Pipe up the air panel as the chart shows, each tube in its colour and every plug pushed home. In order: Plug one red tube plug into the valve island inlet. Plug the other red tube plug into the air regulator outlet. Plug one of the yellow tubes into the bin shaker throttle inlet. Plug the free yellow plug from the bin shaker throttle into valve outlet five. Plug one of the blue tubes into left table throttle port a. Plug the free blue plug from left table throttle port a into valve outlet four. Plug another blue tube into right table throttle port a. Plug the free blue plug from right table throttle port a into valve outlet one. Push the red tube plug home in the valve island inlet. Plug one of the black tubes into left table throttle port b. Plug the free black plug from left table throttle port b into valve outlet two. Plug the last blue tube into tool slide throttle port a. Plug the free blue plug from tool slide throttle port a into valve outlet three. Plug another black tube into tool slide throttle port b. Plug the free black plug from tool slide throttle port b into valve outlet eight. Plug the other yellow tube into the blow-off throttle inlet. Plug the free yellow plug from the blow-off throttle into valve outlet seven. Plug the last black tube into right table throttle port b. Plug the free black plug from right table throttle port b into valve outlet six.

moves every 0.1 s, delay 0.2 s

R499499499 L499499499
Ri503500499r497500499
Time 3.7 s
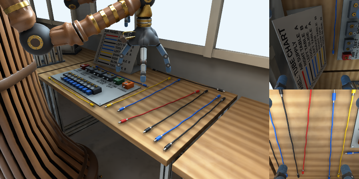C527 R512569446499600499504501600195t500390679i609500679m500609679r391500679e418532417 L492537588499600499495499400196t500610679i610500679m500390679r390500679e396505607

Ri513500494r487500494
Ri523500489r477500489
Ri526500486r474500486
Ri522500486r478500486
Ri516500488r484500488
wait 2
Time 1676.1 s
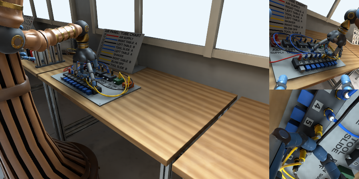C527 R431607513500600500587500549000t500492664i617500676m500509663r372500672e392531419 L336564543598498518504405468196t500610679i610500679m500391679r391500679e287495455

Rr505500502
Rr504500502
Rr504500502
Rr504500502
Rm500487491
R501502500t500508494m500489492
R501500500t500507495m500490493r502500500
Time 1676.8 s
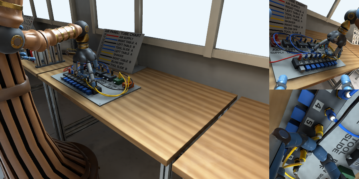C527 R431607513500600500587500549000t500492664i616500677m500509663r382500676e392531418 L336564543598498518504405468196t500610679i610500679m500391679r391500679e287495455

R501499500t500506496m500491494
R500499500t500505497m500493496
Ri502500499r498500499
Ri503500498m500493495r496500499
Rt500505496i504500498r496500498
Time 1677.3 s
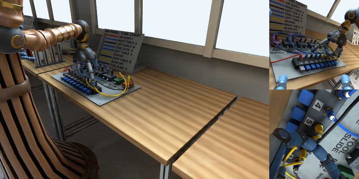C527 R431606513500600500587501549000t500492664i616500677m500509664r385500677e392531418 L337564543598498518504405468196t500610679i610500679m500391679r391500679e287495455

Rr497500499
Ri503500499r498500499
Rt500502497i508500496m500496496r492500496
Rt500496498i518500489m500502498r482500489
Rt500493499i520500487m500506499r480500487
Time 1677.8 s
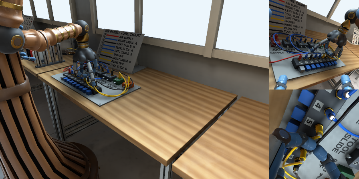C527 R431606513499600500587501549000t500492664i621500675m500509664r380500675e392531418 L337564543598498518504405468196t500610679i610500679m500391679r391500679e287495455

R501500500t500493499i518500487m500506499r482500487
Rt500495500i512500491m500506500r488500491
Rt500496501m500503501
hold
Rm500499501
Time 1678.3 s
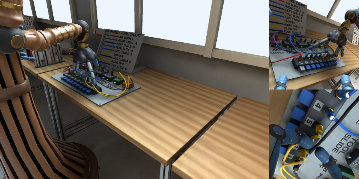C527 R431606513499600500587501549012t500484662i644500659m500516662r356500659e392531418 L337564543598498518504405468196t500610679i610500679m500391679r391500679e287495455

R501499500m500499500
R500498501
R500497501
R501496500t500501500
R502494500
R502492500t500502500
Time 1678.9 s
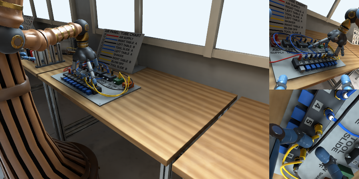C527 R431605513499600500587501549014t500482663i646500658m500516663r354500657e392531418 L337564543598498518504405468196t500610679i610500679m500391679r391500679e287495455

R501492500
R500494500
R501497500
hold
R501500500
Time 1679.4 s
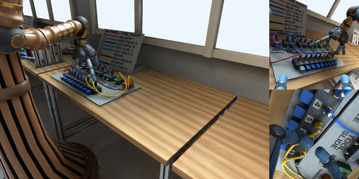C527 R431601513499600500587501549012t500484663i646500658m500516663r354500657e392531418 L337564543598498518504405468196t500610679i610500679m500391679r391500679e287495455

hold
Rt500503500m500497500
R501500499t500505500m500495500
R502500498t500505500m500495500
R503499497t500505500m500494500
R504499496t500505500m500494500
R504500496t500501499m500498499
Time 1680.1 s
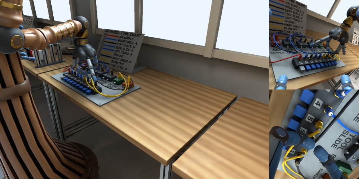C527 R432601513499600500587501549003t500489663i646500658m500512663r354500657e391531418 L337564543598498518504405468196t500610679i610500679m500391679r391500679e287495455

R503500496t500503498i497500502m500495497r503500502
R502500497t500504497i493500506m500494495r507500506
R501500498i492500506r508500506
Ri492500506r508500506
R501501499i492500506r508500506
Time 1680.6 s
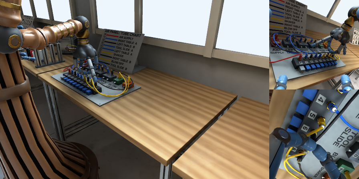C527 R433601511499600500587501549000t500492663i642500661m500508663r358500661e391530417 L337564543598498518504405468196t500610679i610500679m500391679r391500679e287495455

Ri492500505r508500505
Ri492500505r508500505
Ri492500505r508500505
Ri493500504r507500504
R500501500i493500504r506500504
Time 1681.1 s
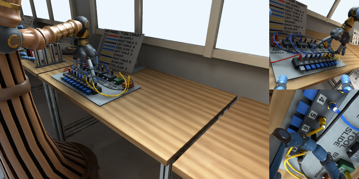C527 R433601511499600500587501549000t500493663i630500669m500508663r370500669e390530417 L337564543598498518504405468196t500610679i610500679m500391679r391500679e287495455

R499503500i494500503r506500503
R500504499
R501504499
R501503500
R501503500
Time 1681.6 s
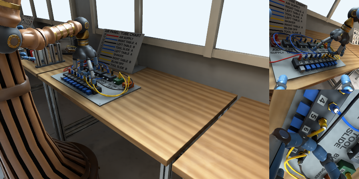C527 R432602510499600500587501549000t500493663i621500674m500508663r379500674e390530417 L337564543598498518504405468196t500610679i610500679m500391679r391500679e287495455

R501504500
R501505500
R501506500
R501506500
R501507499
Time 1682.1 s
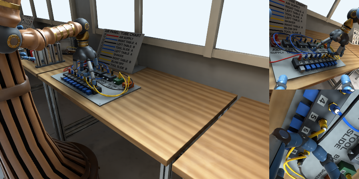C527 R432604510500600500587500549000t500493662i621500674m500508662r379500674e390530417 L336564543598498518504405468196t500610679i610500679m500391679r391500679e287495455

R501508499
R501508499
R501507499
R501507499
hold
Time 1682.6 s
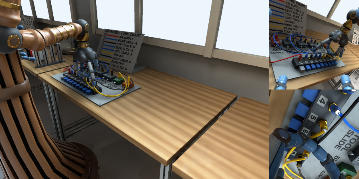C527 R433605511500600500587500549000t500493661i621500674m500508661r379500674e390530417 L336564543598498518504405468196t500610679i610500679m500391679r391500679e287495455

R501507499
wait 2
R501504498
R501501498
R501497499
R501492499
R501487500
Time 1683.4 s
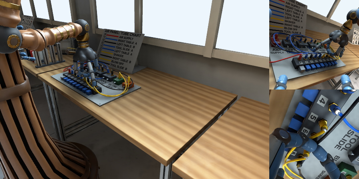C527 R433605510500600500587500549000t500493662i621500674m501508661r379500674e390530417 L336564543598498518504405468196t500610679i610500679m500391679r391500679e287495455

R501485500
R502485500
R504486499
R509485496500499500500
R515484493500498500500
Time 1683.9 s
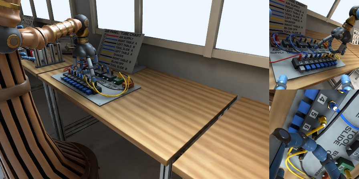C527 R433598510500600500587500549000t500493662i621500674m500508662r379500674e390530416 L337564543598498518504405468196t500610679i610500679m500391679r391500679e287495455

R519483491
R521483490500499500500
R519486491
R514490493499499500500
R508494496
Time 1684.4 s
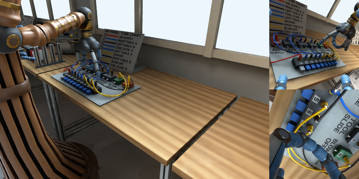C527 R440589506500600501586500551000t500493662i621500674m500508662r379500674e391530416 L337564543598498518504405468196t500610679i610500679m500391679r391500679e287495455

hold
hold
hold
hold
R509498495500499500500t500502499m500496498
